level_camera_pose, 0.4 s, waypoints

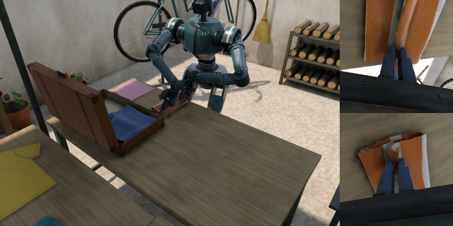R -63 969 1490, -41 88 25, -65 -47 59, 8. L 52 973 1621, -39 88 27, -66 -47 59, 7. Base. Camera 1013, -1 56 83, 100 2 0
R484742622459588525435453559008 L513743655461588527434453559007 B500500500

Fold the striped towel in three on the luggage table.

R484742622459588524434453559030 L513743655462588527434454559012
